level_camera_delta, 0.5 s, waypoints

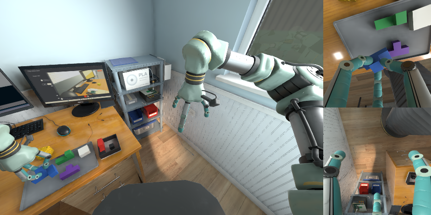R 105 297 330, 0 100 0, -100 0 -6, 142, tips 0 -82 147, 71 41 147, -71 41 147. L -529 503 202, 0 100 0, 61 0 80, 21, tips 0 16 145, 18 -9 145, -18 -8 145. Base. Camera 613, 0 61 79, 100 0 0

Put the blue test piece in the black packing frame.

R500500501500500500500 L578466548500396499485t500496498i490504496m511504495 B500500500
